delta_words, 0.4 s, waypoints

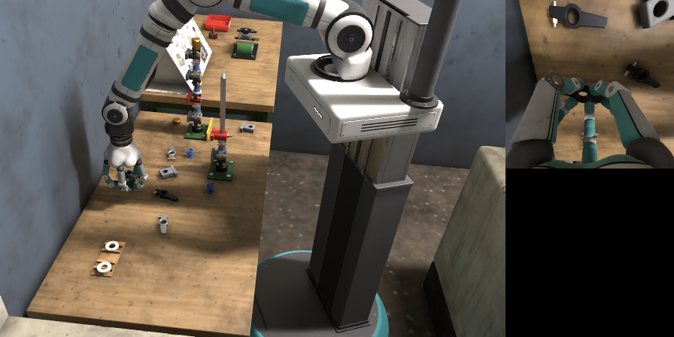R -320 879 1081, 0 100 0, 60 0 -80, 31, tips 0 -27 146, 13 -5 146, 16 22 145, -9 12 147, -27 -9 146. Base. Camera 937, 3 60 80, 100 -6 0

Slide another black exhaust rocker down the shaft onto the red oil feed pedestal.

R right 53 up 99 near 5 cw 14 close 15t500506498i492504495m495495497r507492495l508502497 B500500500
